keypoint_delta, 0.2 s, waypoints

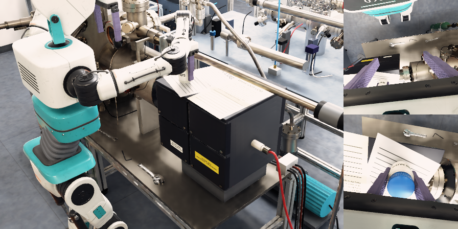R 17 804 1582, 0 100 0, -62 0 78, 59. L -287 582 1548, 0 100 0, -62 0 78, 128. Camera 1338, -3 54 84, 100 5 0

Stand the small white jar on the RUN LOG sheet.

R501503500495500508507500492
